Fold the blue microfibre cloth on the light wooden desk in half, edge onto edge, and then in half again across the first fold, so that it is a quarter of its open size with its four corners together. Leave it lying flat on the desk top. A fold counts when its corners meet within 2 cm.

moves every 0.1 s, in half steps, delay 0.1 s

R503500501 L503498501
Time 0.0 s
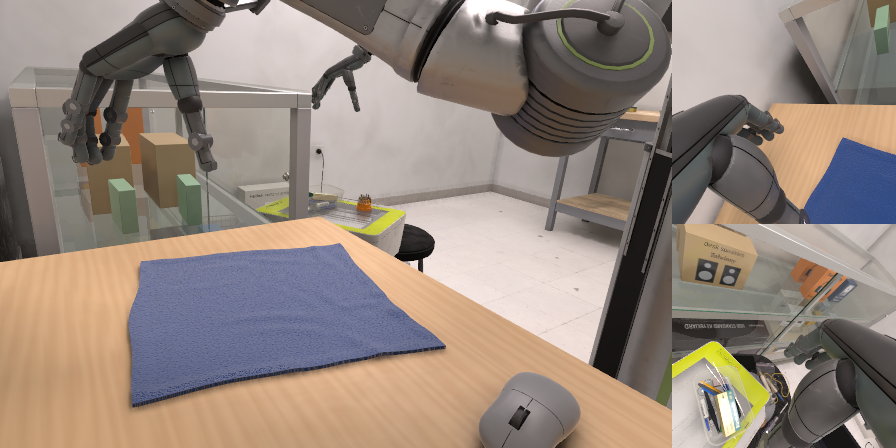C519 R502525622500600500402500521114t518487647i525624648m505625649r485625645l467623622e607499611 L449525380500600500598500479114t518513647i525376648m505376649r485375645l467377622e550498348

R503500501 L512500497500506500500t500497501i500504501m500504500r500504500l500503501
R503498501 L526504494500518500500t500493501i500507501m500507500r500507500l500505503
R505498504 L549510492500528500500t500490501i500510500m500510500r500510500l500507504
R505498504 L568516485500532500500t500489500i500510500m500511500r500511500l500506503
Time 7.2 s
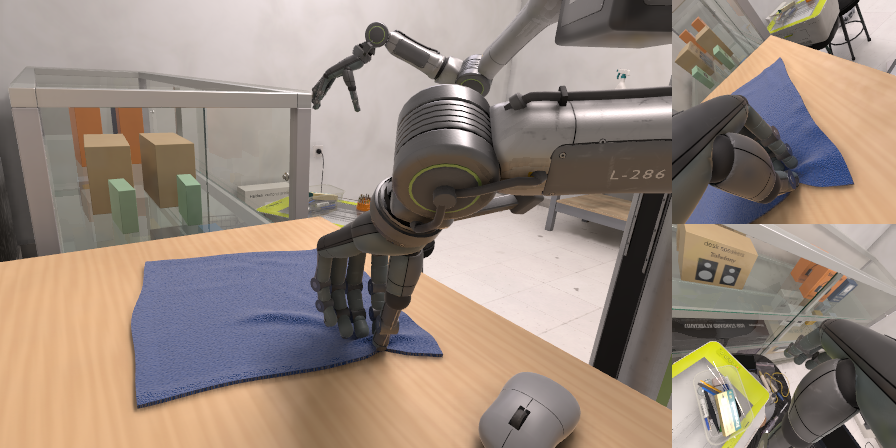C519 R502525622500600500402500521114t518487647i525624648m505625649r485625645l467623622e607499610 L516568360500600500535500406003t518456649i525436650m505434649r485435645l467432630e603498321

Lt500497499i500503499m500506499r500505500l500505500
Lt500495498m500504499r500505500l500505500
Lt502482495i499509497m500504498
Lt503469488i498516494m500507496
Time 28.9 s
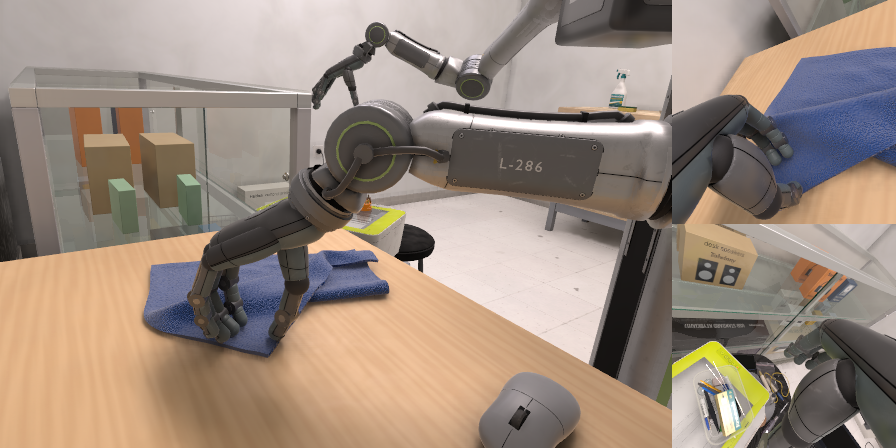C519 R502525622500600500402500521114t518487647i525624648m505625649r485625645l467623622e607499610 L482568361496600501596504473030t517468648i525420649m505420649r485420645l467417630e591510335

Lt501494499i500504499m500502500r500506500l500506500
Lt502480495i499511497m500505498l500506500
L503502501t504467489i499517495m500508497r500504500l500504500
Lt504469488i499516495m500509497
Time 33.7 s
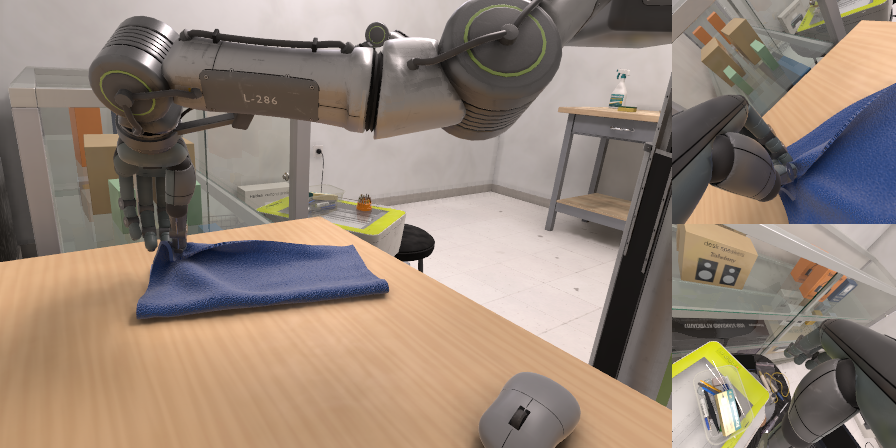C519 R502526622500600500402500521114t518487647i525624648m505625649r485625645l467623622e608499611 L451557391501600500533500406000t520447646i519430650m505438647r485441645l467439630e538498363

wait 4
L490510511
L476524519
L470534524
L476534521t502471485i504525490
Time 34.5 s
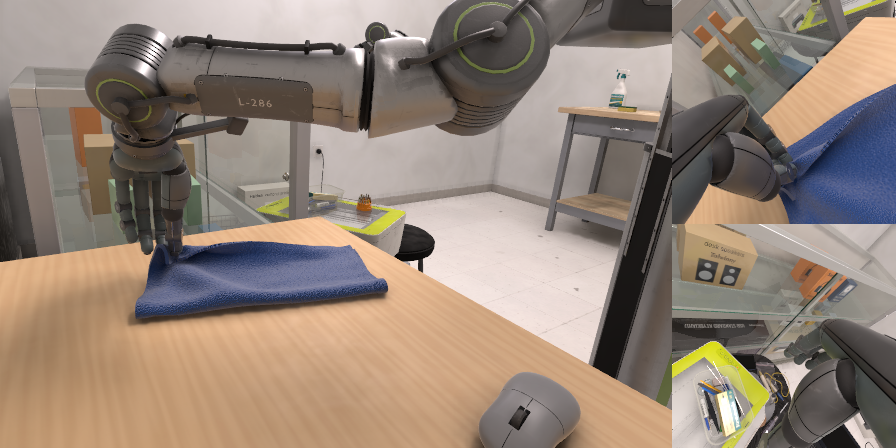C519 R502525622500600500402500521114t518487647i525624648m505625649r485625645l467623622e607499611 L448559392501600500533500406000t520447646i519430650m505438647r485441645l467439630e536498365

L486522515t501482491i504519493m501501499r500495500l499495500
L494510510t498503499i504503497m500491501r500492500l499488500
L500502507t496518502i503491499m500486501r500478502l500482500
L500498507t495522503i502491499m500484502r500483500l500488500
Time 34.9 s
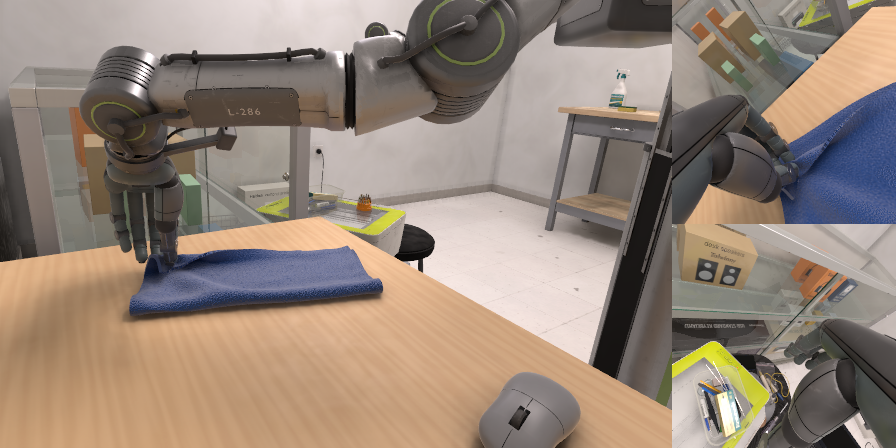C519 R502525622500600500402500521114t518487647i525624648m505625649r485625645l467623622e607499611 L445563395501600500533500406000t522449645i524429650m505434648r485435645l467431630e532495371

L500496507t496520502i501490500m500489501l501491500
L501496509t499508501i500497500m500496501
L499498510t500501500m500499500
L499496510i500501500
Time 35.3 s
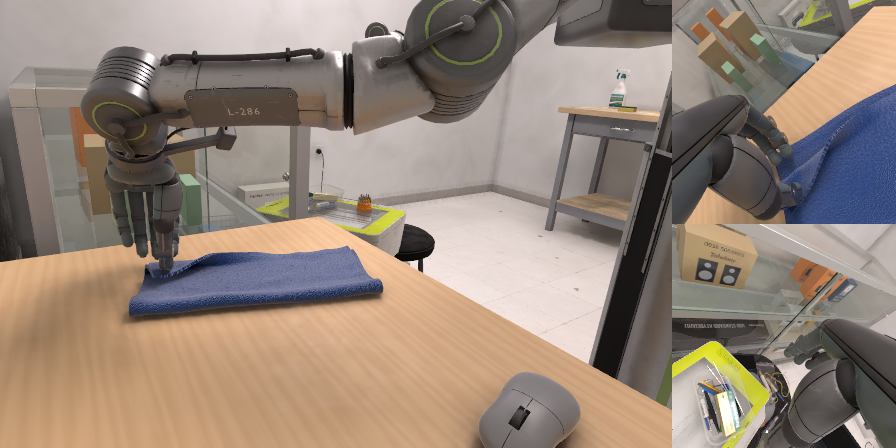C519 R502525622500600500402500521114t518487647i525624648m505625649r485625645l467623622e608499611 L445563396501600500533500406032t517470648i525420649m505420649r485420645l467419630e531495372

L498486513t500498500l500499500
L499472514
L500450512
L501436506
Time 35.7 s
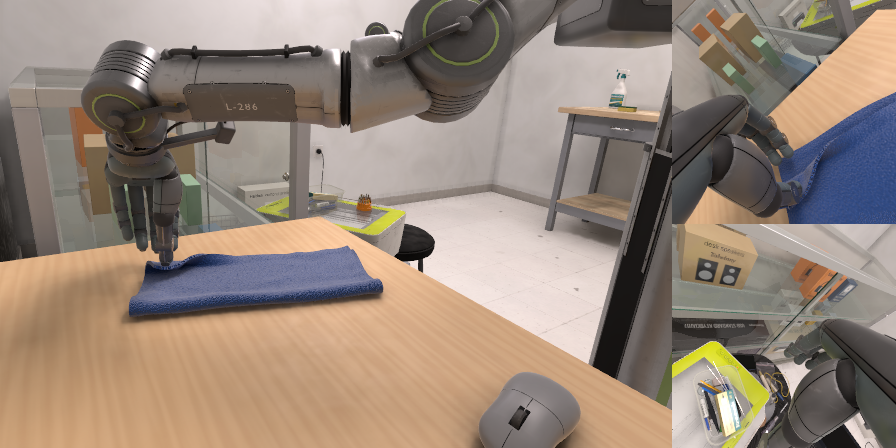C519 R502526622500600500402500521114t518487647i525624648m505625649r485625645l467623622e608499611 L444561398500600500533500406029t518468648i525421649m505421649r485420645l467418630e531495372

L502446503
L502468503
hold
hold
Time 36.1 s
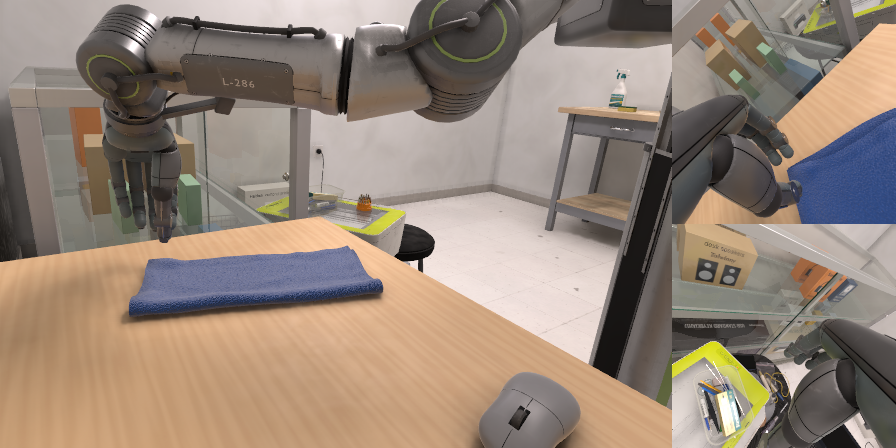C519 R502525622500600500402500521114t518487647i525624648m505625649r485625645l467623622e608499611 L444553398500600499533499406029t518468648i525421649m505421649r485420645l467418630e532495370

hold
hold
L515496503500486500500
L530496503500470500500
L550496505500458500500
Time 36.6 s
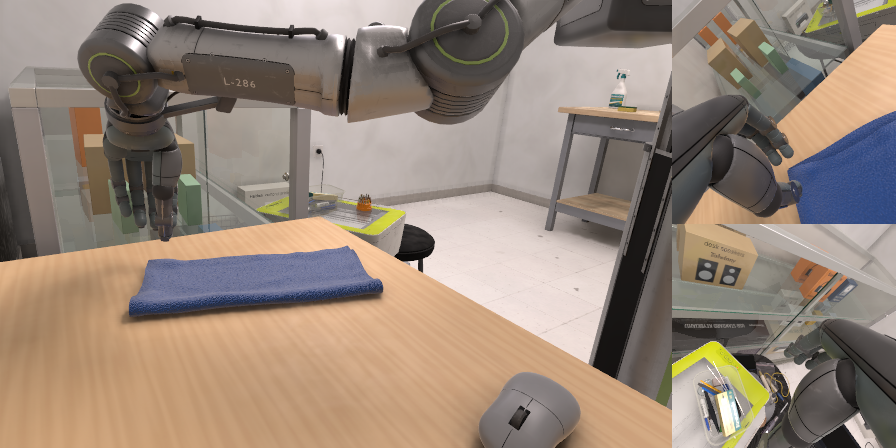C519 R502526622500600500402500521114t518487647i525624648m505625649r485625645l467623622e607499611 L445553398501600500537499407029t518468648i525421649m505421649r485420645l467418630e532495370

L562494507500454500500
L572494511500454500500
L574494512500454500500
L576494511500454500500
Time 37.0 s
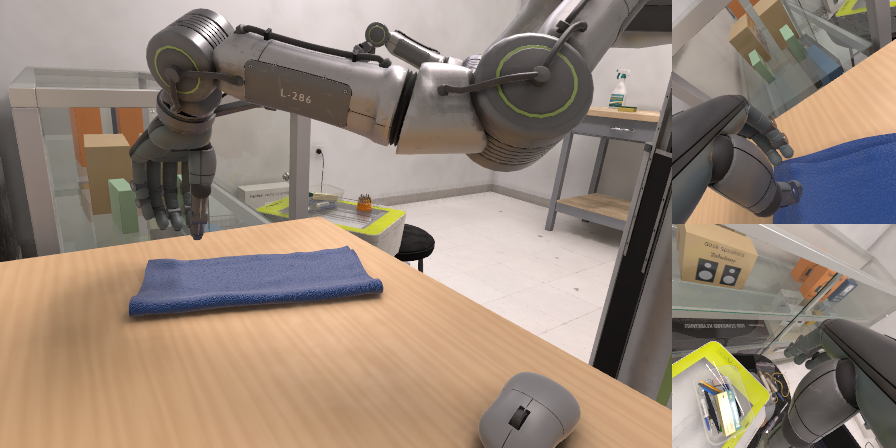C519 R502525622500600500402500521114t518487647i525624648m505625649r485625645l467623622e608499611 L455552399501600499560499420029t518468648i525421649m505421649r485420645l467418630e547506363

L575494509501454502500
L576496511501454502500
L576498511500454500500
L574498512500454500500
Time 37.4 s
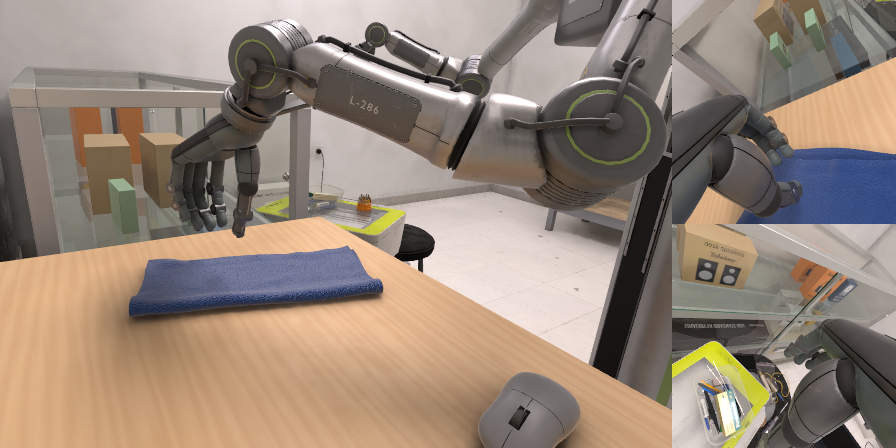C519 R502525622500600500402500521114t518487647i525624648m505625649r485625645l467623622e607499611 L467552401500600500579500439029t518468648i525421649m505421649r485420645l467418630e562515359

L573498510500454500500
L573500510500454500500
L573500510500454500500
L573502510500454500500
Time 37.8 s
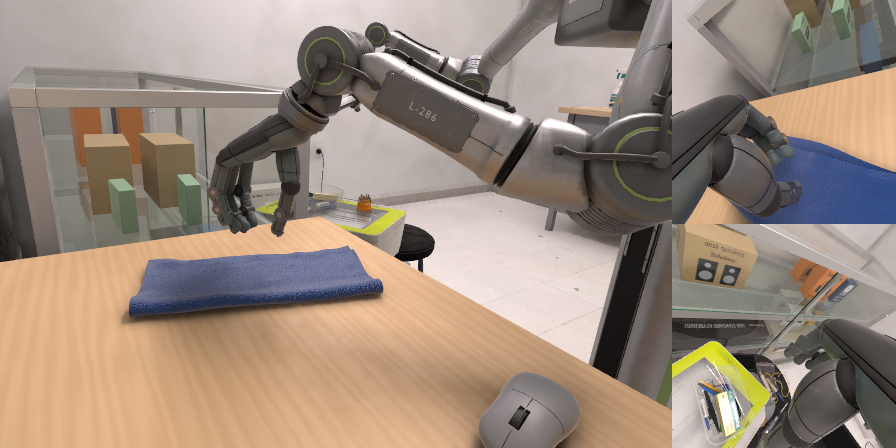C519 R502525622500600500402500521114t518487647i525624648m505625649r485625645l467623622e607499611 L479552402500600500593500463029t518468648i525421649m505421649r485420645l467418630e576522360

L573504510500454500500
L573506510499454498500
L573510510499454498500
L573512510499454498500
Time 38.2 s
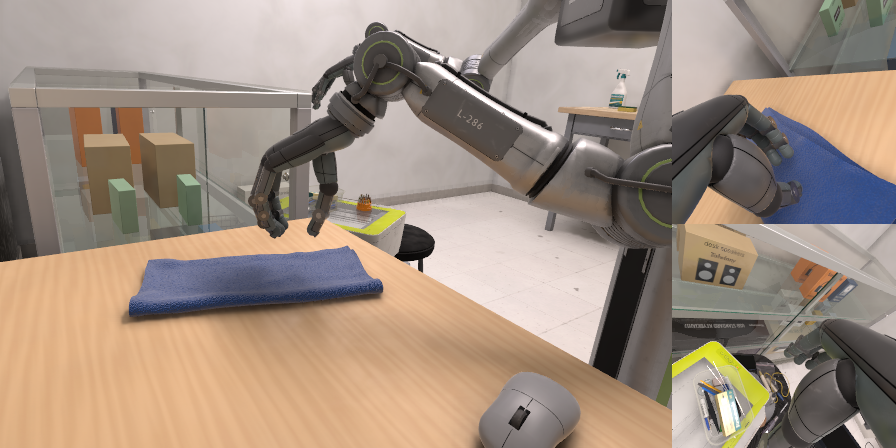C519 R502525622500600500402500521114t518487647i525624648m505625649r485625645l467623622e607499610 L491553404500600500599500489029t518468648i525421649m505421649r485420645l467418630e589529367

L571516509499454498500
L568522509499454498500
L563530509499456498500
L551534507499470498500
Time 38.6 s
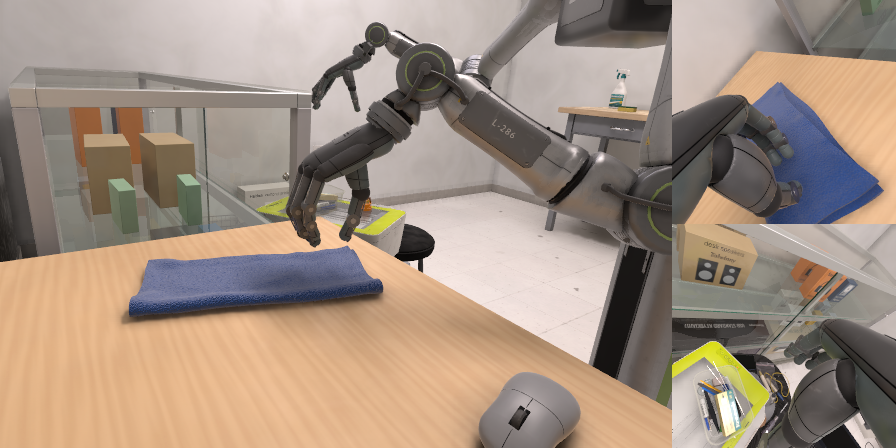C519 R502525622500600500402500521114t518487647i525624648m505625649r485625645l467623622e607499610 L503556405500600501599500517029t518468648i525421649m505421649r485420645l467418630e602535380

L536536506497484499500
L521530504
L511524503
L505514501500500500500
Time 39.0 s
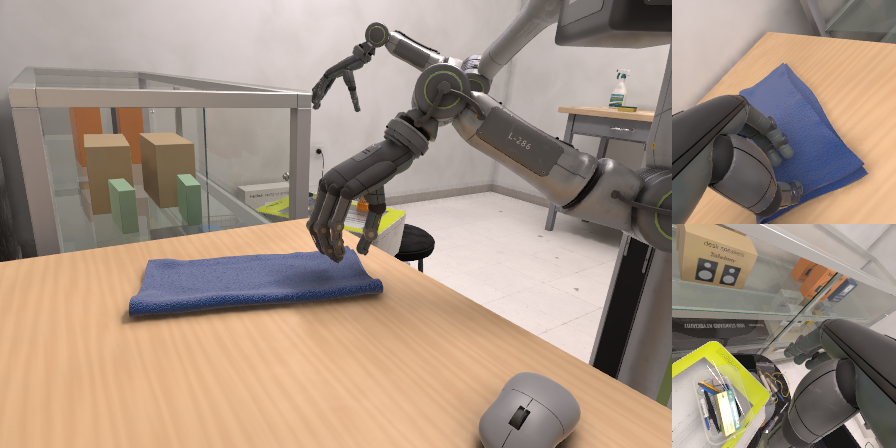C519 R502526622500600500402500521114t518487647i525624648m505625649r485625645l467623622e607499610 L509561406500600500596500527029t518468648i525421649m505421649r485420645l467418630e611537391

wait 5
L500500500
hold
hold
hold
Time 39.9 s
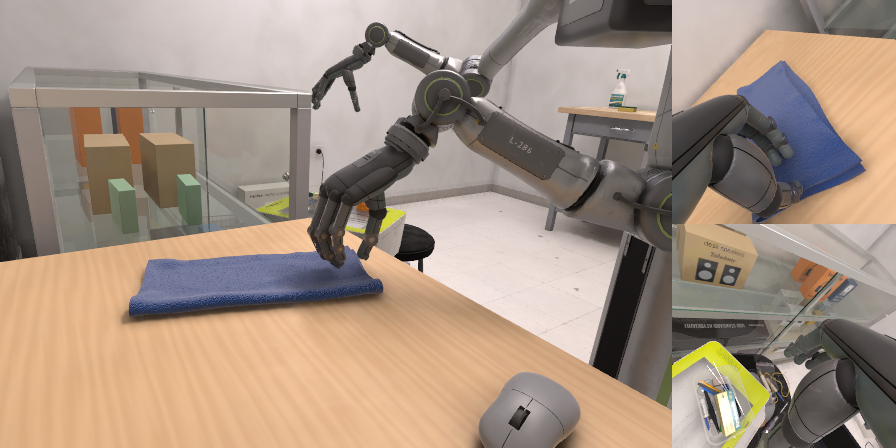C519 R502526622500600500402500521114t518487647i525624648m505625649r485625645l467623622e607499610 L509563406500600500596500527029t518468648i525421649m505421649r485420645l467418630e612537391

Lt500501500
L502504499499500503500
L502508499499498505500
L502514499498498508500
L502514499499498510500
L502512499
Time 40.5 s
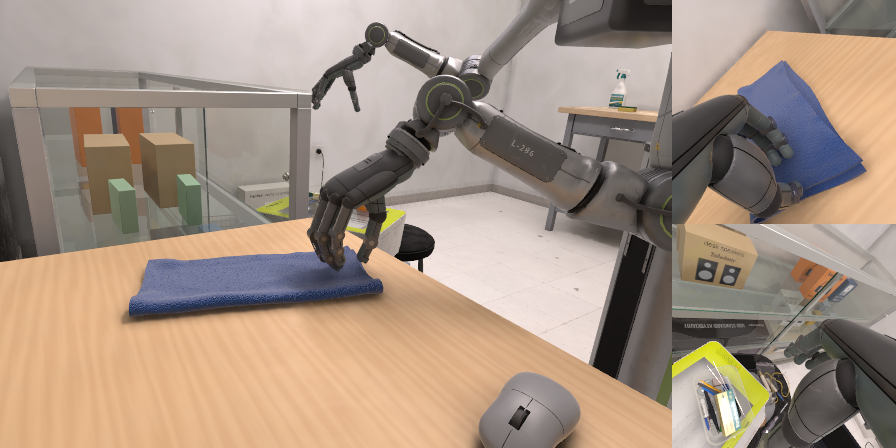C519 R502526622500600500402500521114t518487647i525624648m505625649r485625645l467623622e607499610 L509564406498600499596502527030t518469648i525421649m505421649r485420645l467418630e614537392

L502508499
L502506499
L502506499
L503506501
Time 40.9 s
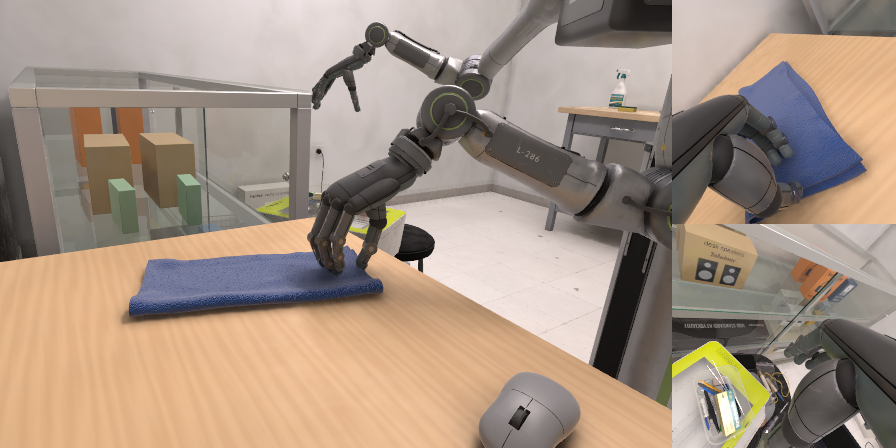C519 R502526622500600500402500521114t518487647i525624648m505625649r485625645l467623622e607499610 L509566405495600499596505528030t518469648i525421649m505421649r485420645l467418630e617537393

L501506502
L501506502
hold
hold
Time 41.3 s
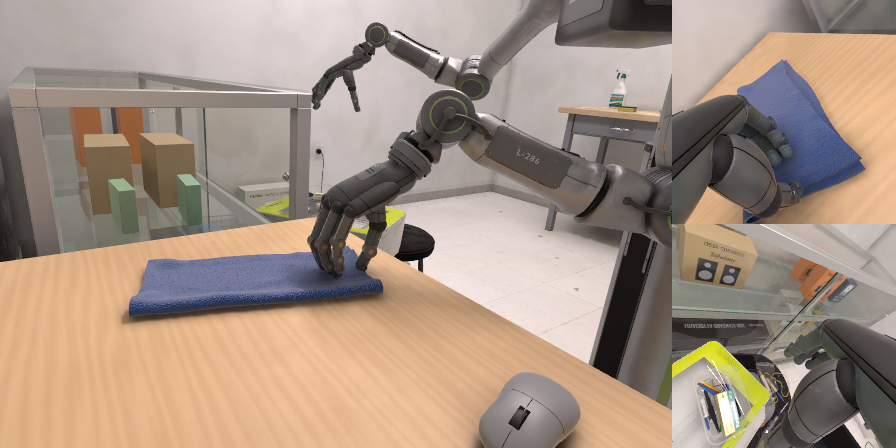C519 R502526622500600500402500521114t518487647i525624648m505625649r485625645l467623622e607499610 L509567405495600499596505528030t518468648i525421649m505421649r485420645l467418630e617537393

L502502499
Lt501500500m500499500
Lt501498500i500501500m500502500r500502500l500502500
L502504499t501494499i500503500r500504500l500504500
Lt502480494i499510497m500505498r500505500l500505500
Lt503468489i499517495m500509497r500505500l500505500
Lt503469488i499517495m500509497
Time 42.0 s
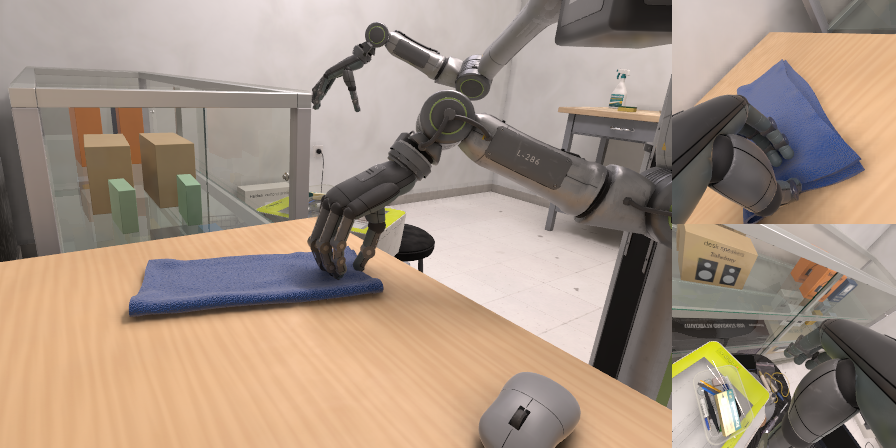C519 R502526622500600500402500521114t518487647i525624648m505625649r485625645l467623622e607499610 L508568405495600499596505528020t518461647i525424649m505423649r485424645l467421630e617537393

L503500501i500513496m500507498r500503500l500502500
L503500501t502481491i500515495m500506498r500503500l500503500
L503502501m500507498r500503500l500503500
L500504500t502484493i499514495m500506499r500503500l500503500
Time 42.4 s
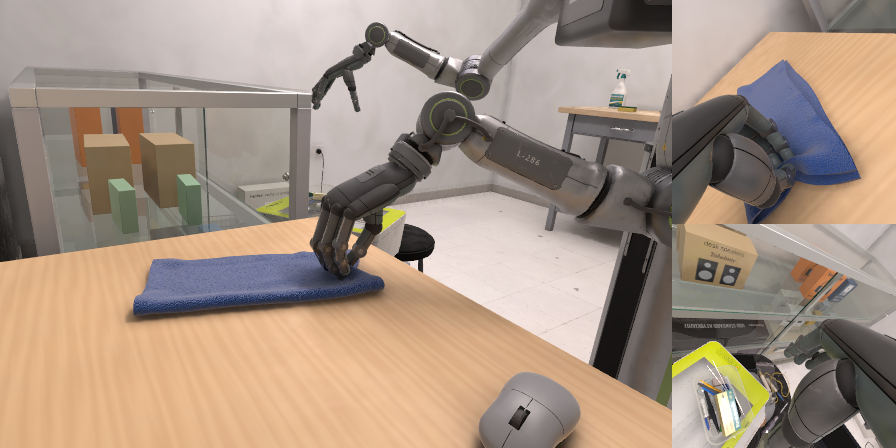C519 R502526622500600500402500521114t518487647i525624648m505625649r485625645l467623622e607499610 L509568405495600499596505528001t520447643i525428648m505429647r485428645l467425630e617537393

Lt501487495i499513496m500504499l500502500
Lt500491497i499510497m500503499r500502500l500502500
Lt500496499i499508498m500502500r500502500l500502500
L502504499t500494498i499509498
Lt502483492i499515495m501506498
Lt503477489i499518493m501508497r500502500l500501500
Lt503476488
hold
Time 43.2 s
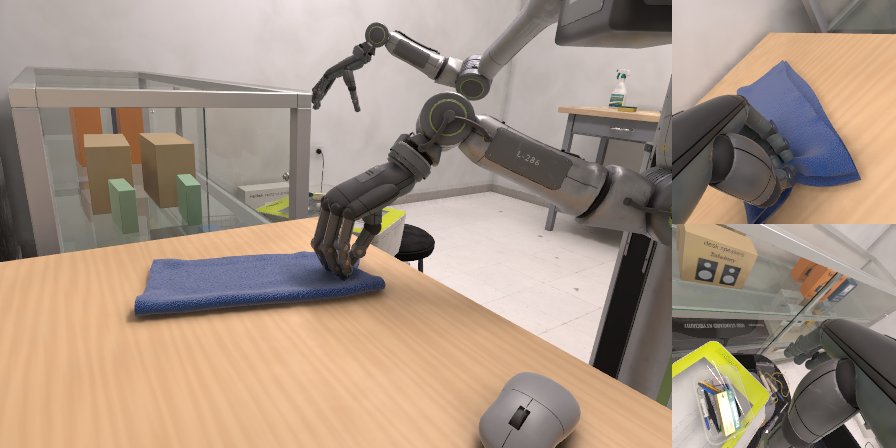C519 R502526622500600500402500521114t518487647i525624648m505625649r485625645l467623622e607499610 L508568405494600499596506528000t519448644i524430649m505431647r485433645l467430630e617537393

Lt503476488i500518493l500501500
Li500519493m500508497
Lr500501500l500501500
L503506501t503475488l500501500
Lr500502500
Li499519493m501508497
Li499520492l500501500
hold
L502500499
L500488500
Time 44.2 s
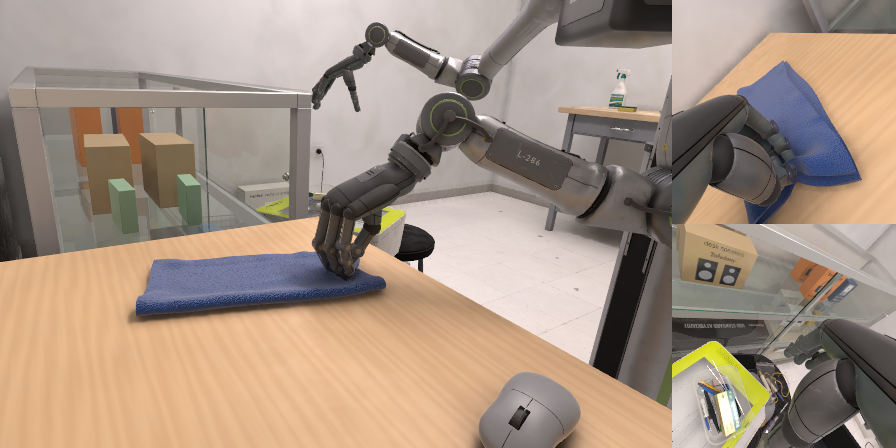C519 R502526622500600500402500521114t518487647i525624648m505625649r485625645l467623622e607499610 L508568405494600499596506528000t520448644i526430649m505432648r485435645l467433630e617537393

L495472499500500496500t502474487
L486456496501502490500
L484454496502502487500m500508496l501501500
L489468497i497521492r500501500
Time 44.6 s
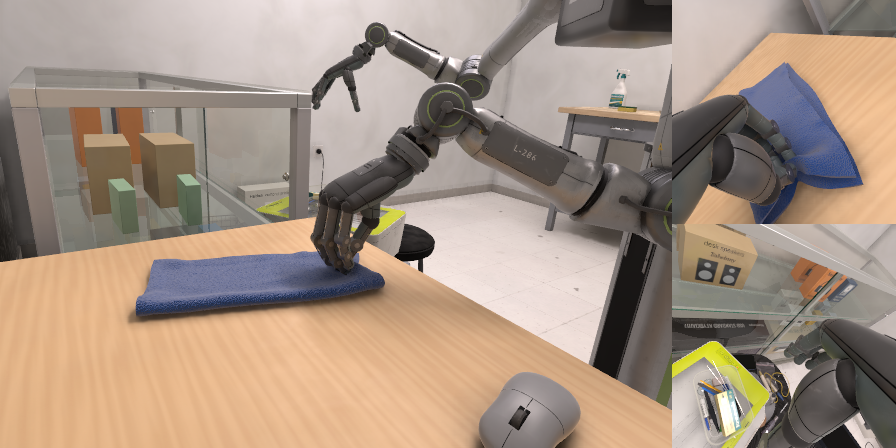C519 R502526622500600500402500521114t518487647i525624648m505625649r485625645l467623622e607499610 L507564405496600499596504528000t521447645i527430649m505433648r485436645l467433630e614537392

hold
Lm500508497
hold
Lm501508497
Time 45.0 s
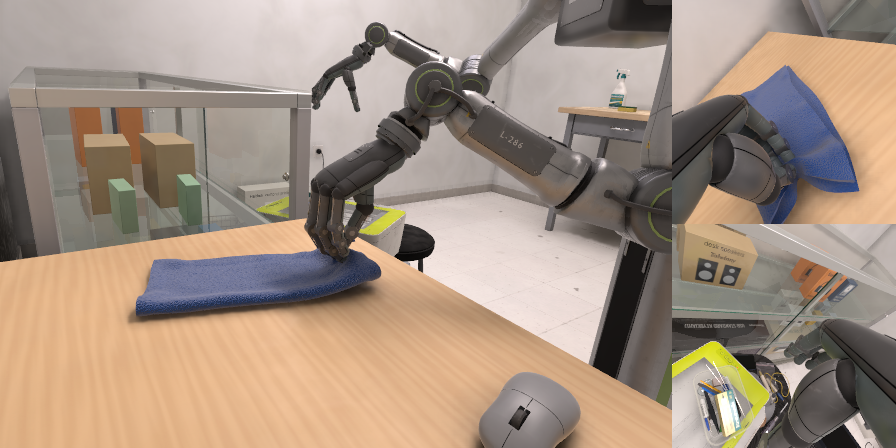C519 R502526622500600500402500521114t518487647i525624648m505625649r485625645l467623622e607499610 L506561405501600500596499527000t519448645i525430649m505434648r485436645l468434630e608537389

Lt503473487i499521492l500501500
Lr500501500
Li499522492
Lt503473486m500509496
Lt503472486l500501500
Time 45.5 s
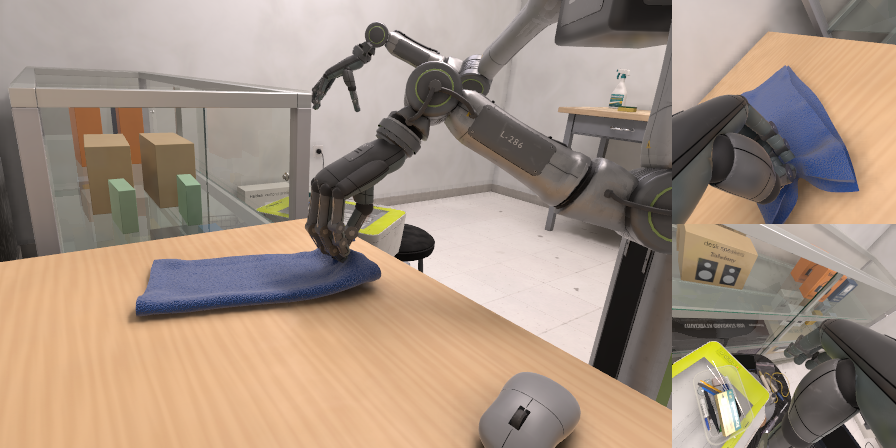C519 R502526622500600500402500521114t518487647i525624648m505625649r485625645l467623622e607499610 L506561405501600500596499527000t519447645i524430650m505434648r485437645l468435630e608537389

Li500523491r500501500
Lm501509496
L494482497
L478450494501498502500t502471485m501509496r500501500l500501500
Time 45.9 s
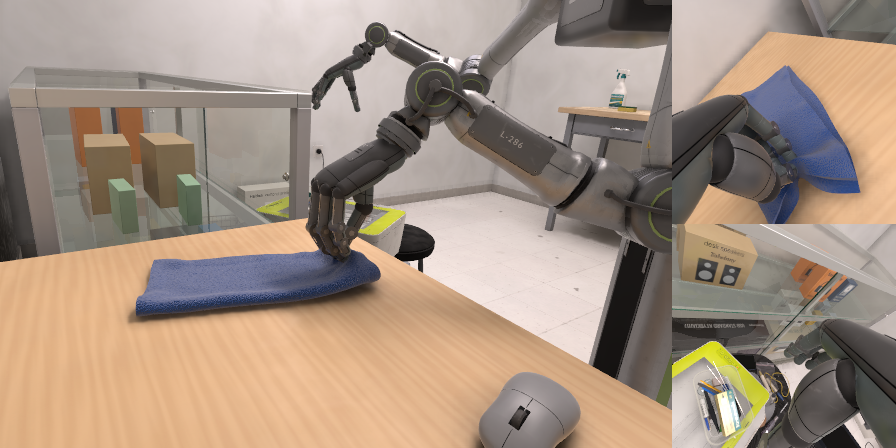C519 R502526622500600500402500521114t518487647i525624648m505625649r485625645l467623622e607499610 L506561405501600500596499527000t521448646i527430650m504435648r485438645l467436630e608537389

L459422489
L445414486
L433420481
L422434479
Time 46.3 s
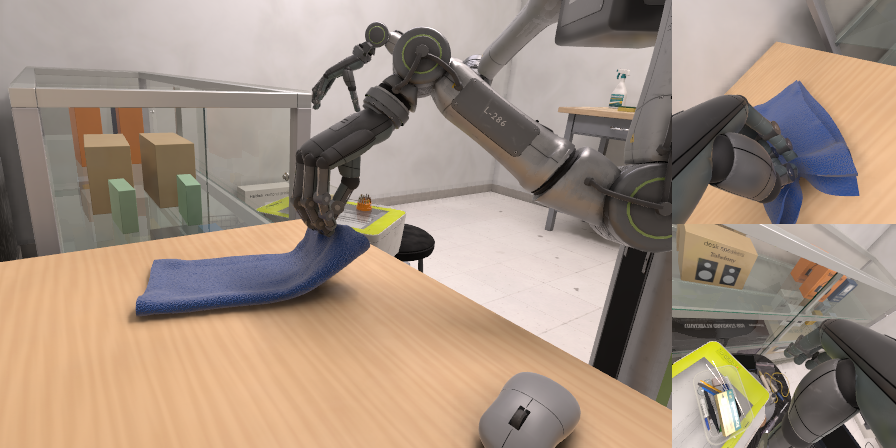C519 R502526622500600500402500521114t518487647i525624648m505625649r485625645l467623622e607499610 L499549403500600500596500528000t521448646i528430650m505435648r485439645l467437630e598535383

L412450477
L403466474
L398486472501500497500
L395502472502500492500
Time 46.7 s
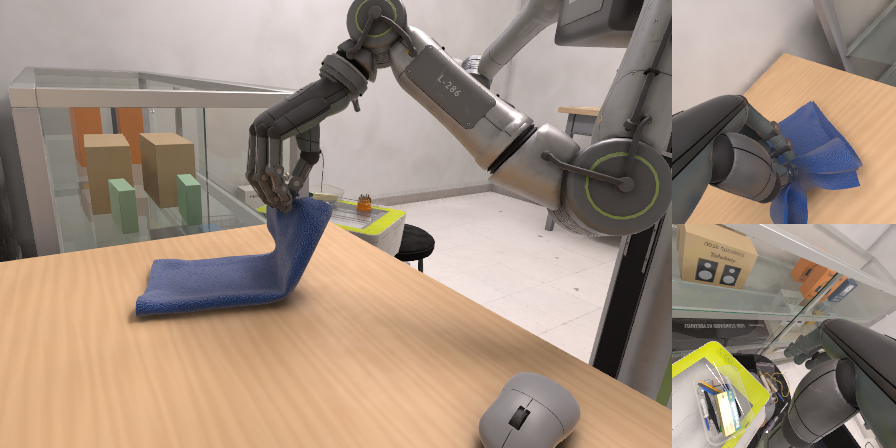C519 R502526622500600500402500521114t518487647i525624648m505625649r485625645l467623622e607499610 L484541399501600500596499528000t521448646i528430650m505435648r485439645l467437630e579528375

L395518472505500485500
L400532473507500480500
L411546476508500474500
L423556480509500472500
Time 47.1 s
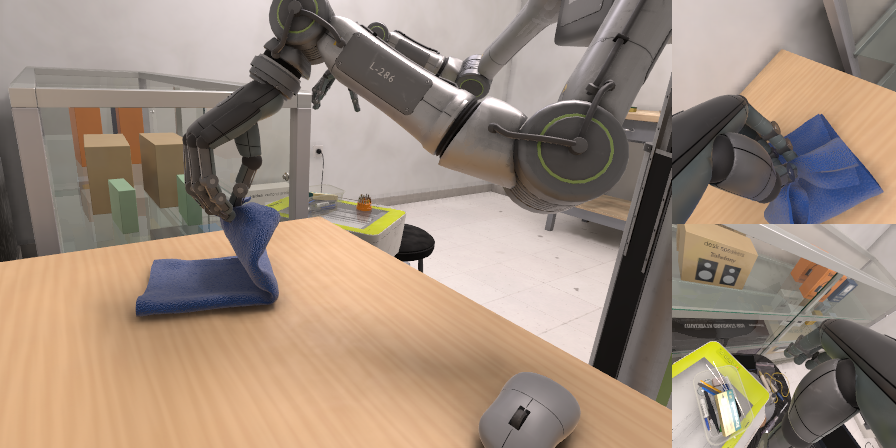C519 R502525622500600500402500521114t518487647i525624648m505625649r485625645l467623622e607499610 L466545394510599503595489528000t521448646i528430650m505435648r485439645l467437630e563520370

L434560483509500472500
L443562487509500472500
L453560488509500472500
L463556492509500472500
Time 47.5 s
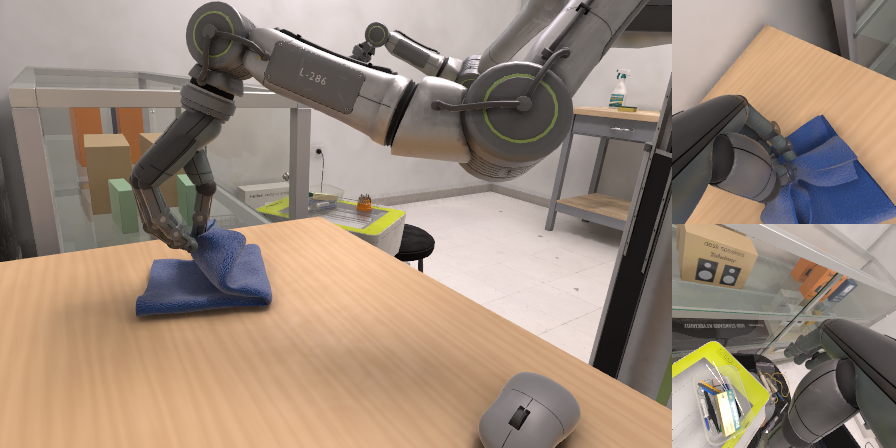C519 R502525622500600500402500521114t518487647i525624648m505625649r485625645l467623622e607499611 L455555391528596508592471527000t521448646i528431650m505436648r485439645l467437630e548511372

L475542494507500477500t501475488i496520492m501506497r500499500l500498500
L487522498504500486500t499492496i497508496m500498499r500492500l500493500
L496506500t498512502i498495499m500488501r500488500l499485500
L497500499t498520502i499491499m500485501r500483500l500485500
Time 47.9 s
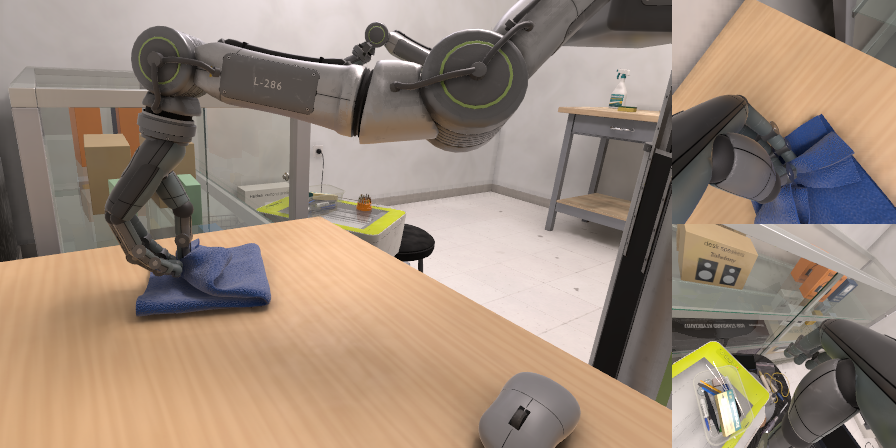C519 R502526622500600500402500521114t518487647i525624648m505625649r485625645l467623622e607499611 L451562390541591512587458525000t520448645i526430650m505434648r485435645l467433630e538504376

L496498500t498522503i499490500m500487501l500489500
L495498499t499513501i500494500m500495500l501494500
L495498499499500505500t500503500m500499500
L496496500496500516500l500499500
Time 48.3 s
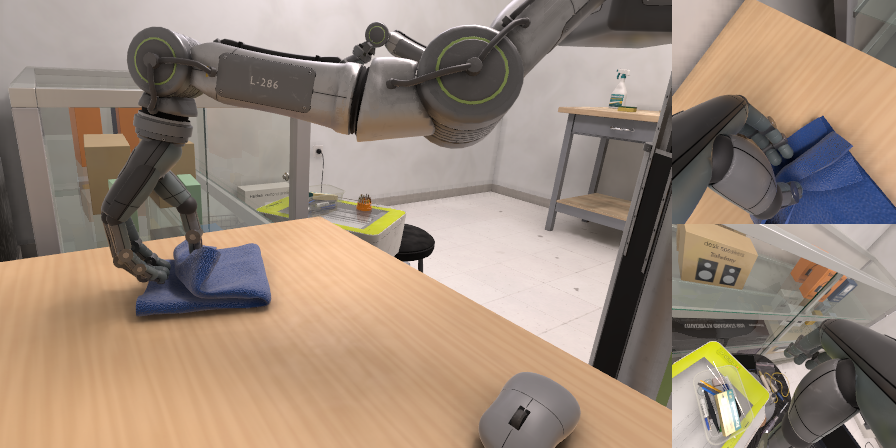C519 R502525622500600500402500521114t518487647i525624648m505625649r485625645l467623622e608499611 L450562390540591512587458525031t518469648i525420649m505420649r485420645l467418630e537503377

L492494498494500525500
L482494497491500531500
L474488492490500534500
L470480492489500537500t500496500i500501500r500503500l500503500
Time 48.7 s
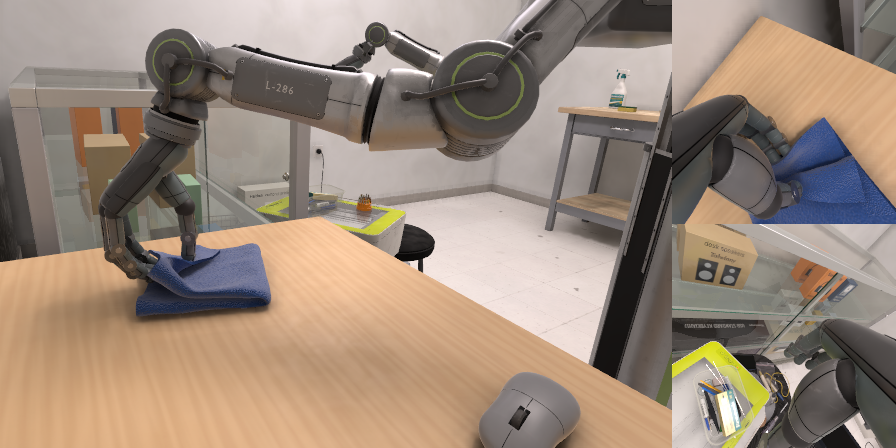C519 R502525622500600500402500521114t518487647i525624648m505625649r485625645l467623622e607499611 L447562389527596508592471527029t518468648i525421649m505421649r485420645l467418630e541507375

L475464494492500530500t501491498i500504499m500502499r500505500l500505500
L484442496495500519500t501486496i500507498m500504499
L491440496t500503501i500499501m500500501r500498500l500497500
L496456498t499508502
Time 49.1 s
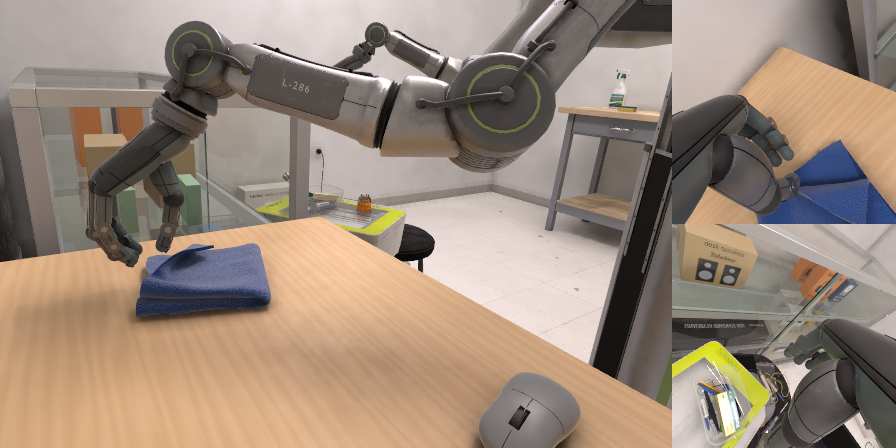C519 R502525622500600500402500521114t518487647i525624648m505625649r485625645l467623622e607499611 L442556388512599504595487527015t519457645i525426648m505423648r485425645l467423630e545509374

Lm500498501
Li500499500
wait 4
L502496503
hold
hold
